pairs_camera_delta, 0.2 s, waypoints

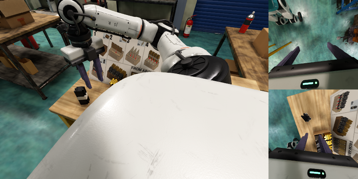R -165 -33 514, 1 69 72, 66 -54 52, 48. L -446 404 -171, 0 69 72, -34 68 -65, 128. Base. Head -70 46. Camera 503, 0 -70 -72

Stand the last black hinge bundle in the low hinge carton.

R: position x=-53 y=-6 z=+6 rotation rx=-0.3 ry=-19.0 rz=-19.0 | L: position x=+1 y=+0 z=-1 | base forward=+0 left=+0 turn_left=+0.0 | head pan=+0.7 tilt=+0.0
